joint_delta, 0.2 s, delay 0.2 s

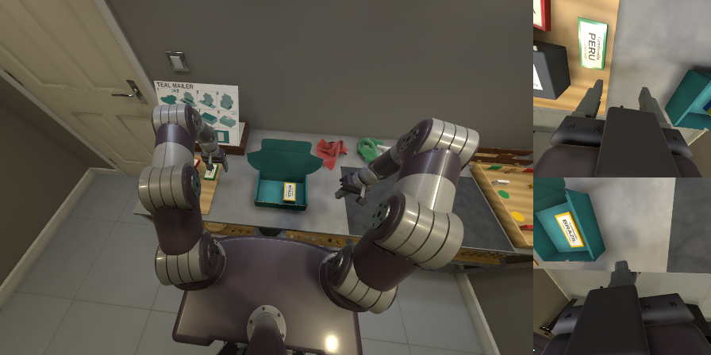R joints 23 24 41 92 30 34 -50, 394 -262 155, 0 31 -95, 0 -95 -31, 0. L joints 14 44 26 76 1 33 -14, 497 292 126, 0 -1 -100, 1 -100 1, 66. Torso joints 790. Base. Head 6 58. Camera 12 7 862, 53 6 -85, 10 -99 0

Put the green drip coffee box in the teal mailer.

L566636422342492597440510 B500500500
